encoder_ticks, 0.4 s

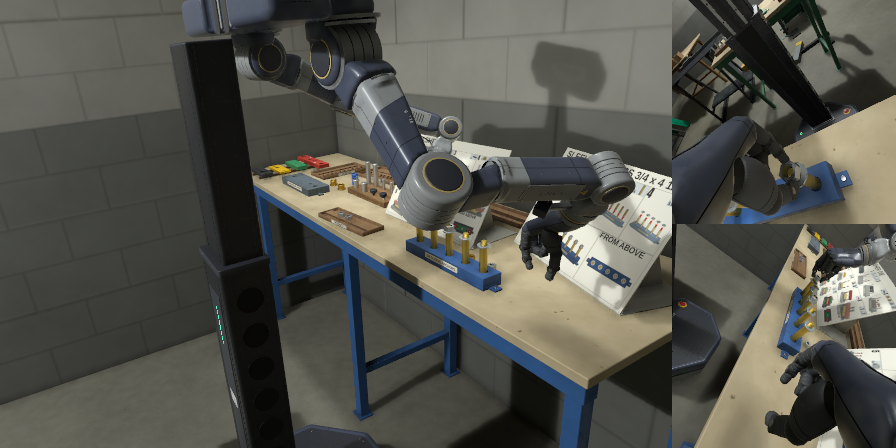R joints 84 50 -80 68 86 -90 -102, 376 -406 143, 0 0 -100, 14 99 0, 23, tips 16 20 124, 15 73 125, 7 43 74, -10 41 66, -21 39 60. L joints 6 64 -93 43 101 -94 -134, 439 54 128, 0 0 -100, 99 17 0, 11, tips 15 -29 124, 15 -65 125, 7 -45 63, -10 -43 56, -22 -42 51. Torso joints 809. Base. Camera -357 -979 595, 43 83 -35, 87 -48 -8
3009,2621,1139,2817,3025,1020,885,23,16,20,124,15,73,125,7,43,74,-10,41,66,-21,39,60,2115,2775,990,2533,3197,977,524,11,15,-29,124,15,-65,125,7,-45,63,-10,-43,56,-22,-42,51,809,0,0,2048

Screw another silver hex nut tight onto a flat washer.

3009,2621,1139,2816,3025,1020,884,23,16,20,124,15,73,125,7,43,74,-10,41,66,-21,39,60,2113,2775,991,2531,3197,977,527,25,15,-19,124,15,-74,125,7,-44,68,-10,-42,59,-22,-40,54,809,0,0,2048
